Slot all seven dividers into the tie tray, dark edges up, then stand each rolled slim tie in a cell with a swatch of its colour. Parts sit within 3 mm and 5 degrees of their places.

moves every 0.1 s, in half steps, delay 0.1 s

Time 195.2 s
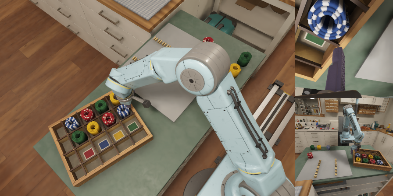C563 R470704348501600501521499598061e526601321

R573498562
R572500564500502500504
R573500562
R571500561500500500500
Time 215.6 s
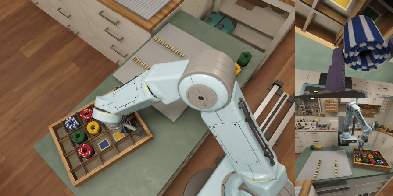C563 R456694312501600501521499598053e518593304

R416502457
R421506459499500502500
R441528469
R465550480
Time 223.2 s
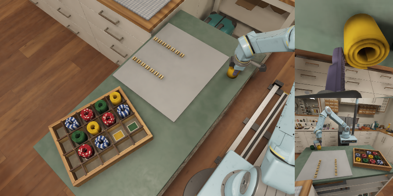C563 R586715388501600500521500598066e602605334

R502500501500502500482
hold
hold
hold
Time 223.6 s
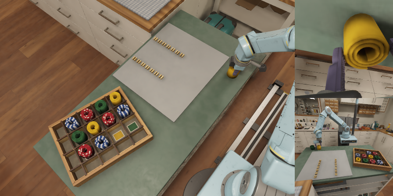C563 R586715388501600500522500598053e602605334

hold
R500500500500500500493
hold
hold
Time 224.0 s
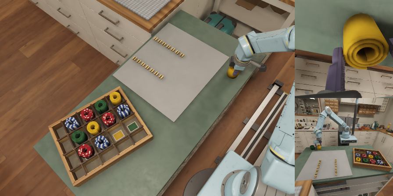C563 R586715388501600500522500598053e602605334

R500484500
R500464500
R498444499
R498430499
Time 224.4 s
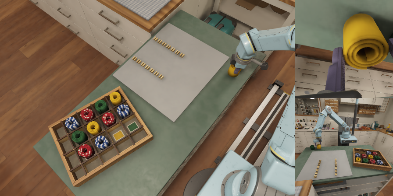C563 R586708388501600500522499598053e601601330

R491424496
R480430490
R454456476e482468474
R431482461
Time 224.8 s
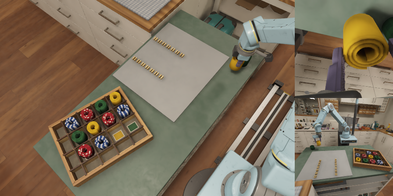C563 R581694385500600501522499598053e598593323

R419496454
R416498451
R414498450
R415498452
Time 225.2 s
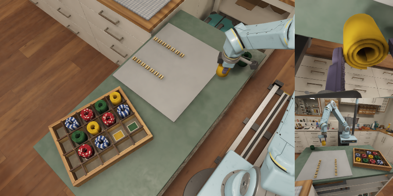C563 R563694375501600501522499598053e589587320

R414500452
R416502451
R416502451
R415500452
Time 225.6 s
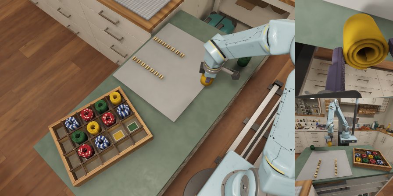C563 R544694364501600501522499598053e577584318

R417500453
R418498451e458496492
R418498451
R417498453
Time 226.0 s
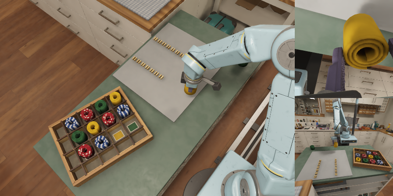C563 R526694353501600501522499598053e567583316

R417500453
R415500452
R415500452
R415500452
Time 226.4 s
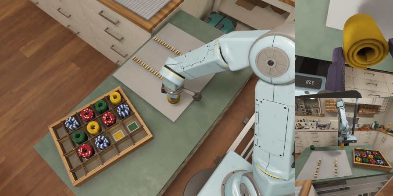C563 R507694343501600500522500598053e555583314

R415500452
R417500453
R417500453
R415500452e448516495
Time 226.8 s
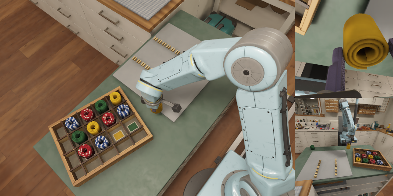C563 R488694332501600500522499598053e543586312

R417500455
R417500455
R415500452
R416500451
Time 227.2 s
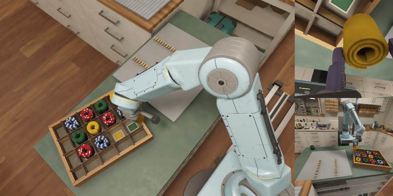C563 R470694322501600500522500598053e530590310

R418500451
R421506455
R440528466
R462550477
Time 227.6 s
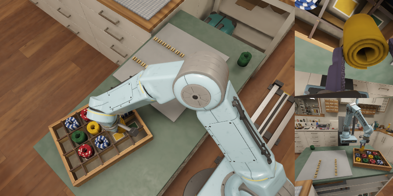C563 R453696312501600500522499598053e518596307

R481560488
R495560496e475534516
R502550501
R502534501
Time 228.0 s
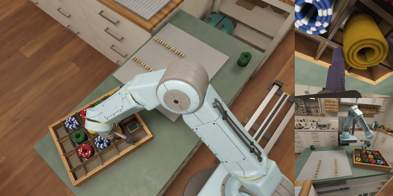C563 R451709311501600500522500598053e511603309

R500518500
hold
hold
hold
R500502500
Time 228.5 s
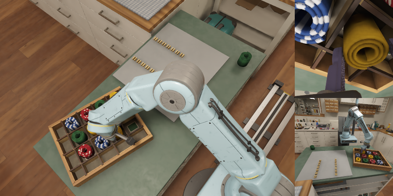C563 R451711311500600500522500598053e510604310

R498506499
R498506499
R500506500
hold
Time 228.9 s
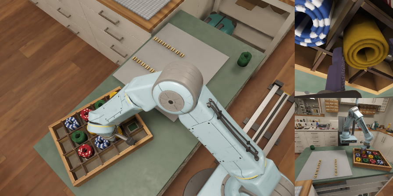C563 R451713311501600500522500598053e510605310

hold
hold
R500500500500500500515
R500500500500500500508
hold
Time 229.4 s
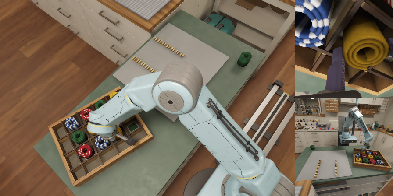C563 R451713311501600500522500598056e509605310

hold
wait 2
R499496497
R498490495
R498478495
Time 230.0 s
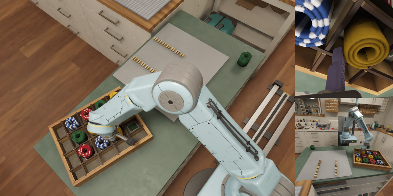C563 R451712311501600500522500598061e510605309

R502466501
R515464510
R531468520
R554482533
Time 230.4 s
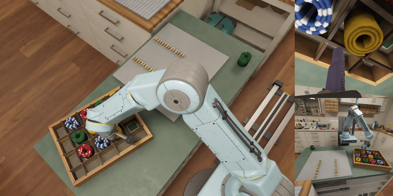C563 R453705312500600500522499598061e515600309

R573496545
R579500550
R579500550500500500504
R581500551
